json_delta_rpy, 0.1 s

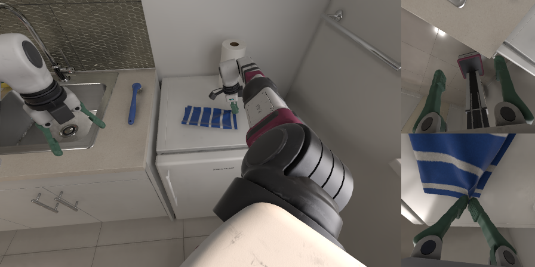R 368 -623 888, -19 -19 -96, 53 -85 6, 2. L 523 -79 1094, 0 0 -100, 0 -100 0, 100. Camera 100 -59 1454, 41 -48 -77, -77 -64 0

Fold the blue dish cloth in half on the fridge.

{"right": {"position": {"x": 0.2, "y": -0.2, "z": -0.9}, "rotation": {"roll": -0.3, "pitch": -0.3, "yaw": -0.1}, "grip": 0.32}}
